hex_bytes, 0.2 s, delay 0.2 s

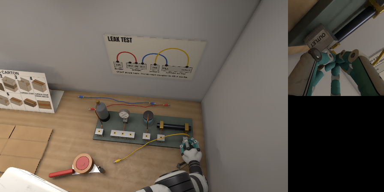R 262 973 293, 3 41 91, 10 -91 40, 10, tips 0 -12 144, 9 -3 143, 9 9 145, -9 10 145, -9 -3 142. Base. Camera 1069, 0 85 53, 100 0 0

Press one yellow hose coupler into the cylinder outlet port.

7F77E980E800800800FFF800800800800800800800800800800800800800800800800800800
